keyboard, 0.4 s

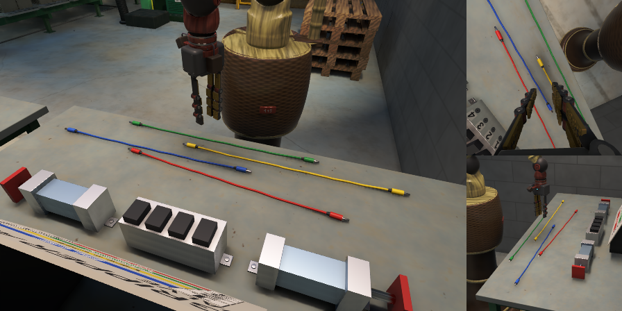R -65 373 636, 0 100 1, 69 -1 72, 36. Camera 518, 1 63 78, 100 -2 0

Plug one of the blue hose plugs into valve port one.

> d53 f60 s42 q17 x5
